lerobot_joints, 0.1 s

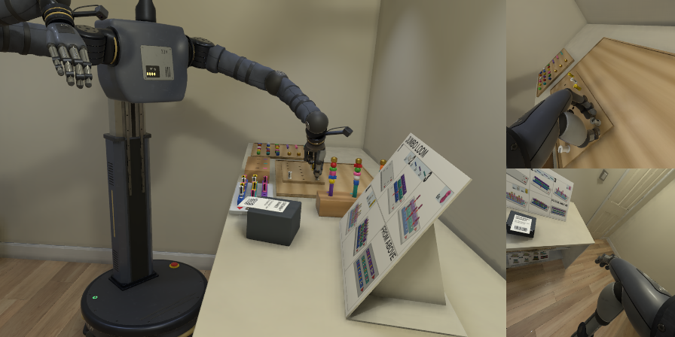R joints 67 97 -48 130 78 -77 46, 415 -400 352, 0 0 -100, 98 -18 0, 96, tips 15 -30 113, 21 123 113, 4 124 114, -13 124 110, -29 118 91. L joints 70 32 -91 56 63 -102 150, 570 369 46, 1 0 -100, 54 -84 1, 23, tips 14 -28 124, 23 -66 125, 6 -66 125, -10 -40 66, -21 -39 60. Torso joints 749. Base. Camera 1311 -761 410, -66 70 -26, 72 69 4
{"right_j1.pos": 67.2, "right_j2.pos": 96.7, "right_j3.pos": -47.9, "right_j4.pos": 129.6, "right_j5.pos": 78.3, "right_j6.pos": -76.9, "right_j7.pos": 45.7, "right_grip.pos": 100, "right_thumb_x.pos": 14.9, "right_thumb_y.pos": -29.9, "right_thumb_z.pos": 112.7, "right_index_x.pos": 21.3, "right_index_y.pos": 122.9, "right_index_z.pos": 113.3, "right_middle_x.pos": 4.2, "right_middle_y.pos": 124.0, "right_middle_z.pos": 114.4, "right_ring_x.pos": -12.6, "right_ring_y.pos": 124.1, "right_ring_z.pos": 110.0, "right_little_x.pos": -28.9, "right_little_y.pos": 118.4, "right_little_z.pos": 91.1, "left_j1.pos": 69.6, "left_j2.pos": 32.0, "left_j3.pos": -91.3, "left_j4.pos": 56.3, "left_j5.pos": 63.3, "left_j6.pos": -102.0, "left_j7.pos": 150.1, "left_grip.pos": 24, "left_thumb_x.pos": 14.4, "left_thumb_y.pos": -27.5, "left_thumb_z.pos": 124.3, "left_index_x.pos": 23.3, "left_index_y.pos": -66.2, "left_index_z.pos": 125.5, "left_middle_x.pos": 6.0, "left_middle_y.pos": -65.7, "left_middle_z.pos": 125.1, "left_ring_x.pos": -10.0, "left_ring_y.pos": -39.9, "left_ring_z.pos": 65.9, "left_little_x.pos": -21.0, "left_little_y.pos": -39.1, "left_little_z.pos": 59.6, "t1.pos": 749.1, "forward.pos": 0.0, "left.pos": 0.0, "turn_left.pos": 0.0}

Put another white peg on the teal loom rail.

{"right_j1.pos": 67.2, "right_j2.pos": 96.7, "right_j3.pos": -47.9, "right_j4.pos": 129.6, "right_j5.pos": 78.3, "right_j6.pos": -76.9, "right_j7.pos": 45.7, "right_grip.pos": 100, "right_thumb_x.pos": 14.8, "right_thumb_y.pos": -30.2, "right_thumb_z.pos": 112.5, "right_index_x.pos": 21.3, "right_index_y.pos": 123.4, "right_index_z.pos": 112.8, "right_middle_x.pos": 4.3, "right_middle_y.pos": 123.5, "right_middle_z.pos": 114.2, "right_ring_x.pos": -12.5, "right_ring_y.pos": 123.9, "right_ring_z.pos": 110.5, "right_little_x.pos": -29.2, "right_little_y.pos": 119.6, "right_little_z.pos": 89.8, "left_j1.pos": 69.4, "left_j2.pos": 31.6, "left_j3.pos": -91.4, "left_j4.pos": 55.5, "left_j5.pos": 63.2, "left_j6.pos": -101.6, "left_j7.pos": 149.8, "left_grip.pos": 24, "left_thumb_x.pos": 14.5, "left_thumb_y.pos": -27.4, "left_thumb_z.pos": 124.3, "left_index_x.pos": 23.3, "left_index_y.pos": -66.2, "left_index_z.pos": 125.5, "left_middle_x.pos": 6.8, "left_middle_y.pos": -65.6, "left_middle_z.pos": 125.1, "left_ring_x.pos": -10.0, "left_ring_y.pos": -39.9, "left_ring_z.pos": 65.8, "left_little_x.pos": -21.6, "left_little_y.pos": -38.9, "left_little_z.pos": 59.6, "t1.pos": 749.1, "forward.pos": 0.0, "left.pos": 0.0, "turn_left.pos": 0.0}
